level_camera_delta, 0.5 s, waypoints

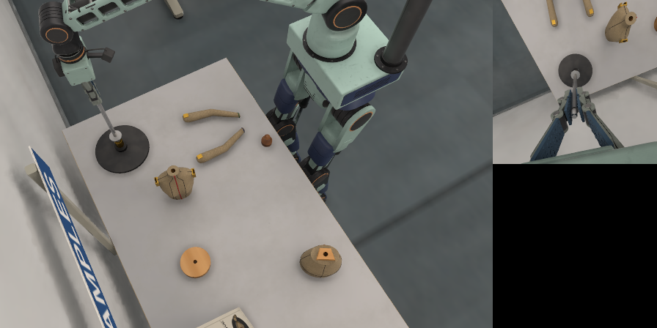R -396 1024 676, 0 100 1, 35 1 -94, 10. Base. Camera 1344, 1 91 42, 100 -1 0

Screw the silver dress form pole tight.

R500500500500550500490 B500500500
